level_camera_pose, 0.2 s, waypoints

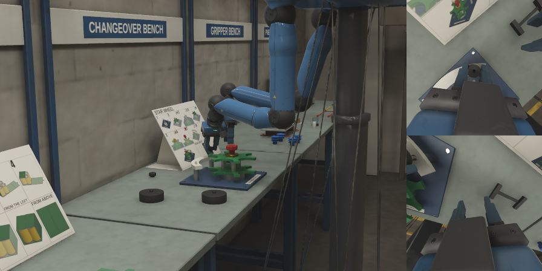R 109 449 2446, 0 100 0, -24 0 97, 46. L 26 455 2321, -12 88 45, 96 0 27, 29. Base. Camera 571, 0 17 99, 100 1 0
R527612862500600500476500597046 L507614830488588545596500527029 B500500500

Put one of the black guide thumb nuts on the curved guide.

L507614830488588545596500526000
